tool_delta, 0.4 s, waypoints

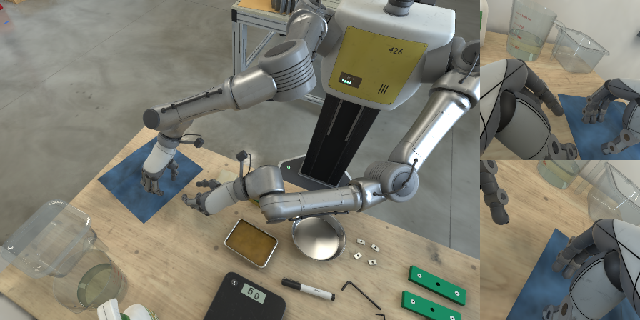R -226 724 442, 0 100 0, -64 1 -77, 44, tips 14 21 134, 25 81 136, 6 81 136, -11 81 131. L -132 681 394, -67 53 52, 62 0 78, 24, tips 14 -23 134, 16 -78 135, 7 -47 80, -11 -44 71. Camera 759, 1 80 60, 100 -1 0

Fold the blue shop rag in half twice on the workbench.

R502504505500500500499t500500501m500499500r500500500 L500500499500500500501t500500500i500500500m500500500r500500500
